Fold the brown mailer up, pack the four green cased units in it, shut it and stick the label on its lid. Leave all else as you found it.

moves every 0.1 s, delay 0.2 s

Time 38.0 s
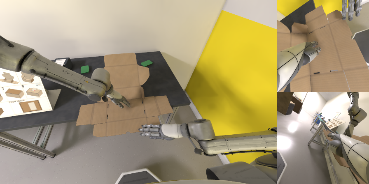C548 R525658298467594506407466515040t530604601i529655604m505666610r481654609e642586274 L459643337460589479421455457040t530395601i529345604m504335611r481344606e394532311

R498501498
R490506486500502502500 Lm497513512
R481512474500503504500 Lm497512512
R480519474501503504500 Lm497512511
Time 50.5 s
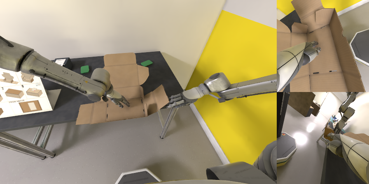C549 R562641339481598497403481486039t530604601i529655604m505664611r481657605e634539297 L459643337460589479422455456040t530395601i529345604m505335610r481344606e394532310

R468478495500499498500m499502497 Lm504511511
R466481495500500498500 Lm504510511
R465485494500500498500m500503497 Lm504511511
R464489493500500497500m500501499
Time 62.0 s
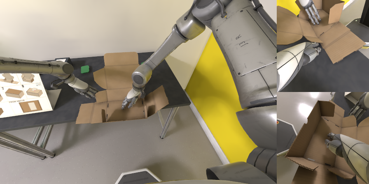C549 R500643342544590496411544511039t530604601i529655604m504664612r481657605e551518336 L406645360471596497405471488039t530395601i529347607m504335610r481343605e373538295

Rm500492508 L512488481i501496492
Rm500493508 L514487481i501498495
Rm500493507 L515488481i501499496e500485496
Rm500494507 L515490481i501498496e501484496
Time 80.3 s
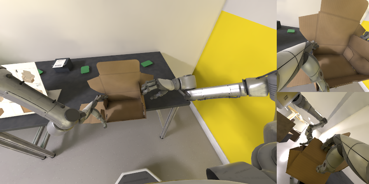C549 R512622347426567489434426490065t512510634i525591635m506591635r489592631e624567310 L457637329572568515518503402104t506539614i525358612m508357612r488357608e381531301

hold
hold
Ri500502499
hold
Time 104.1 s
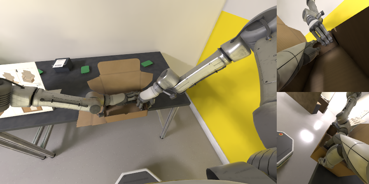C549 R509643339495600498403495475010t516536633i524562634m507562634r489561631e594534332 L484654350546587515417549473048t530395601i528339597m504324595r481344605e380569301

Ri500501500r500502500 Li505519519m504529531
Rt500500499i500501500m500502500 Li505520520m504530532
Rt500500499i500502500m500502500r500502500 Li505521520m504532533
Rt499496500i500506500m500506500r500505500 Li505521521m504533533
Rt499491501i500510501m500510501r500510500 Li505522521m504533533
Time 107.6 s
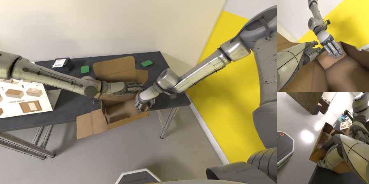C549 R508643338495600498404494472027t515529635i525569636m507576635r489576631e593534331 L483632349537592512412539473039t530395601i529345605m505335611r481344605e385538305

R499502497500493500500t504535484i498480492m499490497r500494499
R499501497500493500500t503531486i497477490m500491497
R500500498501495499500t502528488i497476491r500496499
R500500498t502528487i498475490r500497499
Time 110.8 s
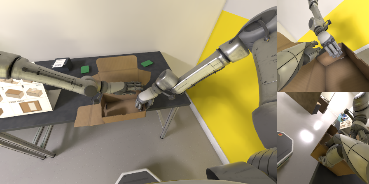C549 R507643338495600498403494475003t517541632i524561635m507561633r489561630e593534331 L483632349537592511412539473039t530395601i529345605m505335611r481344605e385537304

Rt494530485i496483492
Rt494530485i496484493
Rt494530486i497482492
Rt493529486
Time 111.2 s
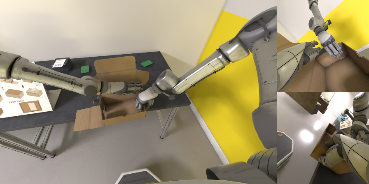C549 R507643337495600498403494475004t517541632i524561635m507561633r489561630e593534331 L483632349537592511412539473039t530395601i529345605m505335611r481344605e385537304

Rt493527487i497484493m499493496
Rt491521491i499486495m499495498r500496499 L500505498
Rt492518493i499488496m499496498r500497499 L500512497500501500500
Rt492516494i499490496m500497499 L500516497500502500500
Rt493515494i498491496 L499516497500502500500
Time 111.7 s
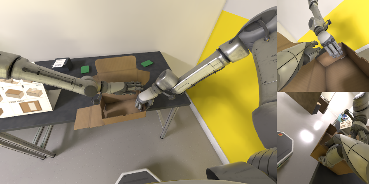C549 R507643337495600498403494475004t517541632i525561635m506561633r489561630e593534331 L483633349537592511412539473039t530395601i529345605m505335611r481344605e384538304

Rt493514495m500498499 L499512497
Rt494513495i498492497 L500507497
R500499499t494513496 L501503497
Rt494513496m500498499
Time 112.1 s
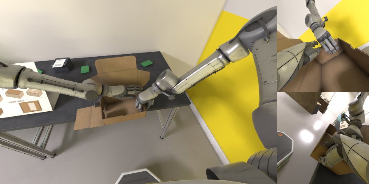C549 R507643337495600498403494475005t517540633i525561635m506562634r489561630e593534331 L482639349537592510411539475039t530395601i529345605m505335611r481344605e382548303

Rt494512496i499492497
Rt494512495m500499499
Rt494512495
Rt494512496i499493497
Rt494512496
Rt494512496
Rt494512496i499493498
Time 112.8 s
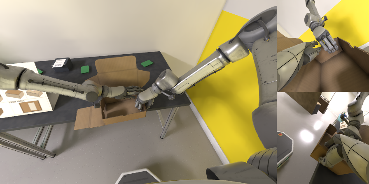C549 R507643338495600498403494475007t517539633i525562635m506562633r489561630e593534331 L482640348538592510411539475039t530395601i529345605m505335611r481344605e381549303

Rt494512496
Rt494512496 L502499497
Rt495512496m500498499r500496498 L502499497500501500500
Rt495512496
Rt495512496
Rt495512496
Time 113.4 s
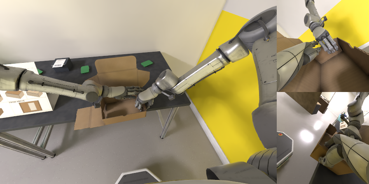C549 R507643338495600498403494475007t517539633i525562635m506562633r489561630e593534331 L482640348538592509411539476039t530395601i529345605m505335611r481344605e381550303

Rt495512496
Rt495512496 L502502496501499500500
Rt495512496 L502510493501497500500
Rt495512496 L501515493500496500500
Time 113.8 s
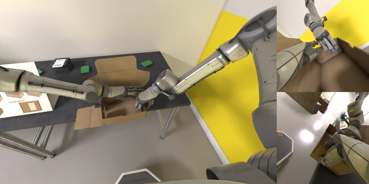C549 R507643338495600498403494475007t517539633i525562635m506562633r489561630e593534331 L482640348538592510411539476039t530395601i529345605m505335611r481344605e380552302

Rt495512496 L500516496
Rt495512496 L500514498
Rt495512496 L499513498
Rt495512496 L499515498
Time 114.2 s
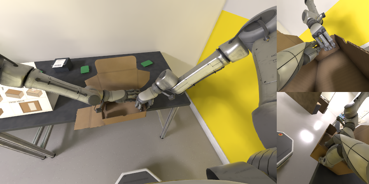C549 R507643338495600498403494475007t517539633i525562635m506562633r489561630e593534331 L482646347538592511412539473039t530395601i529345604m505335611r481343605e386547307

Rt495512496 L500517498i500502503
Rt495513496 L500519498i499505507r500504505
Rt495513496m500499500r500497499 L499522498498500504500i499507509r500507509
Rt495513496 L498522498i500508511m500507509r500509511
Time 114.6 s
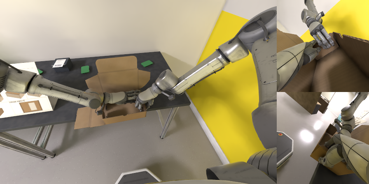C549 R507644338495600498403494475007t517539633i525561635m506562633r489560630e593535332 L483650347541590514414543473046t530395601i529338595m505329603r481337597e385555306

Rt495514495 L498521498m500509512r501510514
Rt495514496i499493498m500498500 L498520498i501511515m501511514r501512515
Rt495514495 Li501512517m501512516r501512516
Rt495514495 Li501514519m501513518r501512515
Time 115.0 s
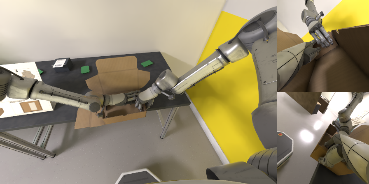C549 R507644338495600498403494475007t517539634i525561635m506562633r489560630e593535332 L483653348544588516415547474049t530395601i529335591m504325598r480335593e383560305

Rt495514495 Li501515520m501515519r501514518
Rt495513495m500499499 Li501516521m501515519r502516519
Rt495513495 Li501518522r502517520
Rt495513495 Li501519522m501515518r502516518
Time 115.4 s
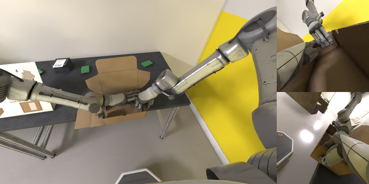C549 R507644338495600498403494475006t517539634i525561636m506561634r489560630e593535332 L483652348545588517416548474048t530395601i529336592m504326599r480336596e382561304

Rt495511497i499494498 Li501519522m501516518r502516518
Rt495510497i499495498r500498499 Li501522524m501517519r502518519
Rt496509497m500501500r500499499 L498521498i501520522m501518519r502519519
Rt496509497 L498522498i501522523m501520520r502520520
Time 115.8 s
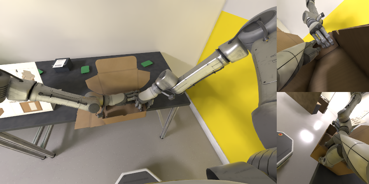C548 R507644338495600498403494475006t517539634i525561636m506561633r489560630e593535333 L483652348546587517417549474046t530395601i529338595m505329603r480338598e382561304

Rt496509497i500496498 L497525498i501523523m501520520r502520520
Rt496508498m500500501r500499500 L497528498i501524524m501523522
Rt496508498r500501500 L496530497i501525524m501523522r502521520
Rt496508497i499496499r500499500 L496532497i501526524m501524522
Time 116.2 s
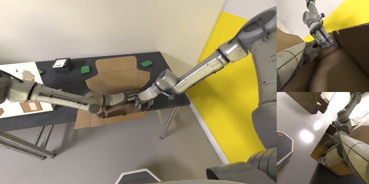C548 R507644339495600498403494475007t517539634i525561635m506562633r489560630e593535333 L484652349547587518417550474044t530395601i529339597m505331605r480340600e382562304

Rt496509497 Li501527525m501524523r503522521
R500500501t496509497i499495499r500502501 L500500501500500500500i501528526m501525523
Rt496509498r500501501 Li501529526m501526524r503523522
Rt496507498 L499508501i500526520r503517514
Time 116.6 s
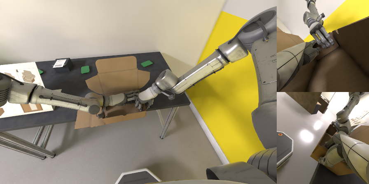C548 R506644338494600498403494475006t517540634i525562636m506562634r489561630e592535333 L484650348552583520421555474037t530395601i529347606m505338613r481349610e378566301

Rt496508497 Li499521515m499516513r501509507
Rt496508497 Li499519514m499515512r501505504
Rt496509497m500499499 Li499517512m500514511r501503502
R500500500t496509497 Li500515510m500512509r501500500
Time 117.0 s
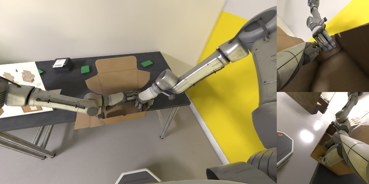C549 R507643338495600498403494475006t517539634i525561636m506562635r489562631e593535332 L485648348553582521422557476030t530395601i529354613m505343619r482357619e379566301

Rt496509498m500499500 L497505501495500512500i500513509m500511508r502499499
Rt496509497 L494492501493501517500i500512509m501509507r502497498
Rt496509497 L490481500491501520500i500511509m500508506r500495495
Rt496509497 L487475498491502519500i500508506r499492493
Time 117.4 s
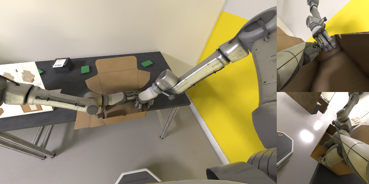C549 R507643338495600498403494475006t517539634i525561636m506562634r489562631e593535332 L484647348550585518419553474030t530395601i529355614m505343619r483357618e379564301

Rt496508497i499494498 L480470495493502517500i500501501m500503503r498492492
Rt496507498r500499500 L472468490495502514500i500488491m500501500r498492492
Rt496507498 L467467486496503512500i500485488m500492493r499495494
R499500498500501500500t496507497 L464469485497503511500i500488489m500490491
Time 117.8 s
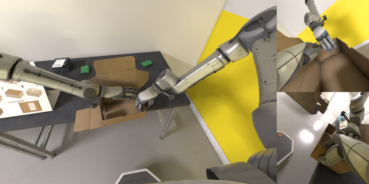C549 R507643338495600498403494475006t517540634i526561636m506562635r489562631e593534331 L476637345530595509409531472024t530395601i529362620m505349624r482348610e384538304

R499500499500503500500t496508497 L464469486497503510500i500493493m500488489
R500500500500504500500t496508497r500499499 L466471486496502509500i500496495m500492492e471491469
R500500500500504500500t496508498i499495499 L470476487495499506500e477492473
R500500500501504500500t496508498 L476479489494495503500e484491478
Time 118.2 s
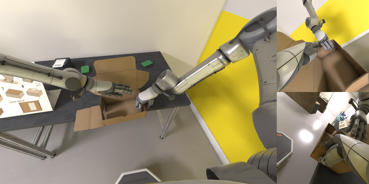C549 R507643338494600498403494477006t517539634i526561636m506562635r489562631e594535331 L461625340517599504405517475037t530395601i529347607m505337613r481344605e376524294

R500500500501504500500t496509498i499496499r500499500 L482485492493491501500i500499499e489493483
R501500500500502500500t496509497m500498499 L488490494493488499500e493494488
Rt496509497 L494495496492484496500e500490495
Rt496509497r500497499 L499498498491481493500e508485501
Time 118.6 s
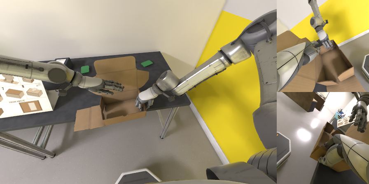C549 R507643338495600499402494483006t517539634i525560636m506562635r489563631e595536331 L451617336513599497407512465039t530395601i529345604m505334610r481344605e369519284

Rt496509497 L502501498491479492500
R500500499t496509497 L503502497491479492500
Rt496509497 L503501497491478492500
Rt496509497 L502502498491478491500
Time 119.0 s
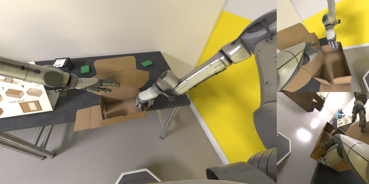C549 R507643338495600498402494483005t517539634i525560636m506562634r489563631e595535331 L451616335526596490422514439039t530395601i529345604m505334610r481344605e372512283

Rt496510497 L502502498492478492500
Rt496509497i499495498 L502503497491478492500r499500501
Rt496509497 L502502497491479492500
Rt496509497 L502502497491479492500r498500500
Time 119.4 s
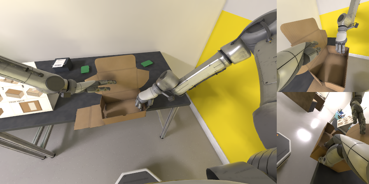C549 R507643338495600499402494483005t517540634i525560636m506562634r489562631e595535331 L453617335542590489448513416039t530395601i529345604m505334610r482344605e379505286

Rt496509497 L503502498491478492500r498499499
Rt496509497 L503503497491478492500
Rt496509497 L503503496491479492500r498499498
Rt496509497 L503502496491479492500r498499498
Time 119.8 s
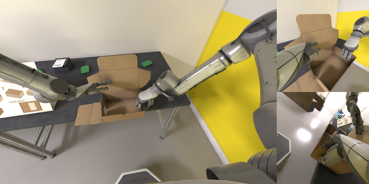C549 R507643338495600499402494483005t517540634i525561636m506562634r489562631e595536331 L454618334556583493479506402039t530395601i529345604m505334610r481344606e383503289

Rt496509497 L503502496491478491500r500498497e520498515
Rt496509497 L503503497491479491500m499500499r501498497e539491523
Rt496509497 L503502498494484494500m499500499e540490521
Rt496509497 L503500498497493498500
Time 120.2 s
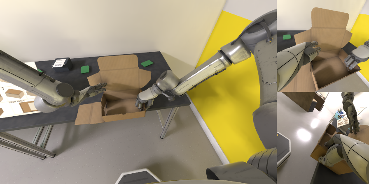C549 R507643338495600499402494483005t517540634i525561636m506562634r489561631e595536331 L456619333567574502511493401039t530395601i529345604m505335611r480345607e388503293

Rt496509497i499493498
Rt496509497
Rt496509497 Lr500497496
Rt496509497i499494498
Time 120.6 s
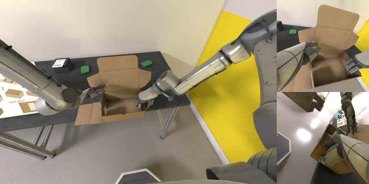C549 R507643338494600498402494483005t517540634i526561636m506562634r489561631e595536331 L456619333569572506521488403039t530395601i529345604m505335610r481346609e398500298

Rt496509497
Rt496509497 L499500500
Rt496509497 L499500501r499497496
Rt496509497 Lm500501502
Rt496509497 L500499499
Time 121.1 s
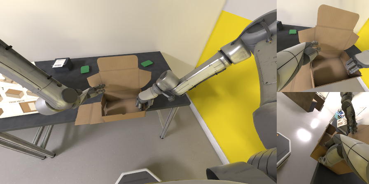C549 R507643338494600498402494483005t517539634i526561636m506561634r489561631e595536331 L456619333569572506520488403039t530395601i529345604m505335610r482346609e398500298

Rt496509497 Lm500500501
Rt496509497 Lt500501501m500499499r500498497
Rt496509497 Lt497514514i499502502m500501500
Rt496509497 Lt488554533i498503502m500504501r501497497
Rt496509497 Lt481597532i497509506m501514503r504501498
